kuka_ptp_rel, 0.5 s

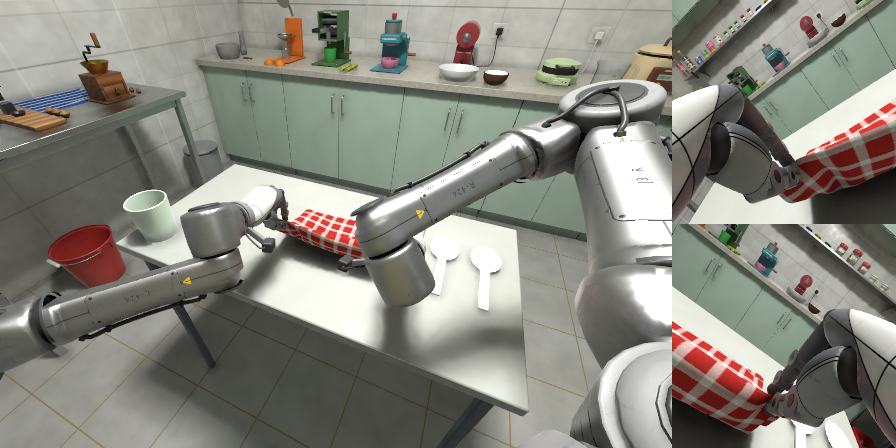R joints 85 68 -92 141 -148 115 -53, 508 -320 104, 38 -30 -88, 68 -56 48, 0, tips 16 37 136, 23 52 135, 7 48 68, -11 47 60. L joints 65 33 -73 105 11 -48 70, 680 -110 106, 38 -31 -87, -67 56 -49, 0, tips 17 -42 134, 18 -59 135, 7 -49 68, -11 -46 60. Torso joints 583. Head -21 39. Camera 135 -34 533, 72 -28 -63, -36 -93 0

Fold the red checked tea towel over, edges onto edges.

R: PTP_REL {A1 12.37, A2 -24.04, A3 -28.08, A4 -1.17, A5 10.05, A6 -0.06, A7 35.39}
L: PTP_REL {A1 -9.68, A2 3.33, A3 -0.71, A4 6.00, A5 -10.49, A6 0.42, A7 1.44}
